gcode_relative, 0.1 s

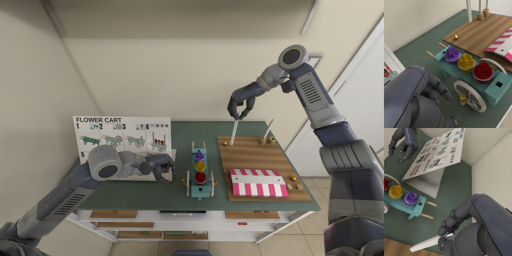R 548 -181 289, 0 0 -100, 19 98 0, 2, tips 15 35 124, 23 49 124, 7 55 125, -10 43 56, -22 42 51. L 374 81 137, -18 -36 -91, -90 43 0, 14, tips 15 -26 124, 15 -68 126, 7 -44 74, -10 -40 66, -22 -40 59. Base. Head 0 41. Camera 118 0 608, 75 0 -66, 0 -100 0

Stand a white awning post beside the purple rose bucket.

T1 G91 G1 X-1.8 Y11.6 Z0.1 A-0.1 B0.0 C2.7 S0.0
T1 M100 (thumb) 0.0 -1.0 0.0
T1 M100 (index) 1.3 0.7 0.3
T2 G91 G1 X0.0 Y0.0 Z0.0 A0.0 B0.0 C0.0 S14.6
